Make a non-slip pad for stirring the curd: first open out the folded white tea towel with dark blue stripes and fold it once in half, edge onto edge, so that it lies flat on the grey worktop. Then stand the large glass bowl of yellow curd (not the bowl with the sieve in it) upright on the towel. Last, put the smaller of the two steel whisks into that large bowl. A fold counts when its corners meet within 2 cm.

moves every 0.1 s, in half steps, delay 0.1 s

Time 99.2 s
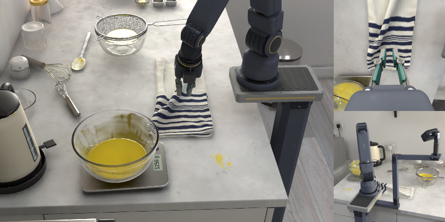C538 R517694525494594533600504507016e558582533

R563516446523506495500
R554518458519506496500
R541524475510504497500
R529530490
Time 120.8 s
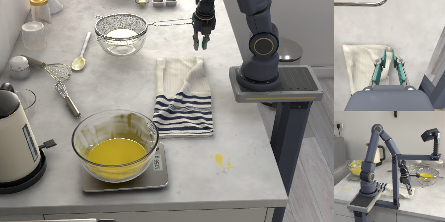C538 R532703609495597525598500518017e542586554

R460496477495506499500
R442496465493508500500
R429494456490512499506
R423494453488512500500
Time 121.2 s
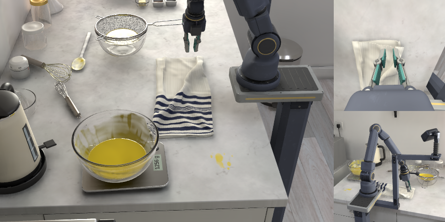C538 R522703603497598521599500513021e537588548

R424498455490512499500
R435504462493508500500
R448510473494506501500
R460514480
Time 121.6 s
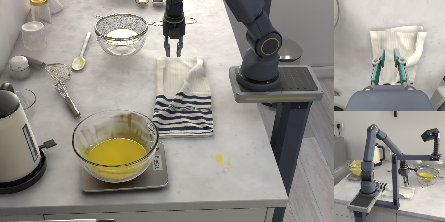C538 R507703595500599515600499505023e529592539

R471516483498500501504
R484510489
hold
hold
